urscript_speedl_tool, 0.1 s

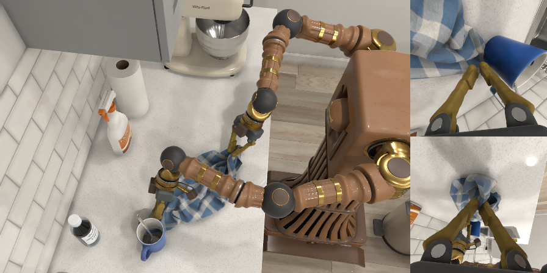R 98 1031 564, -37 88 -30, 63 0 -78, 3. L -140 1071 369, -27 86 -43, 6 -43 -90, 4. Camera 1118, 0 86 51, 100 0 0

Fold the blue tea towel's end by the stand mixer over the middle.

speedl(in_tool([0.000, 0.000, 0.000, 0.00, 0.00, 0.00]), a=5) # right
rq_move(240) # right
speedl(in_tool([-0.003, 0.000, 0.056, 0.00, 0.00, 0.00]), a=5) # left
rq_move(237) # left
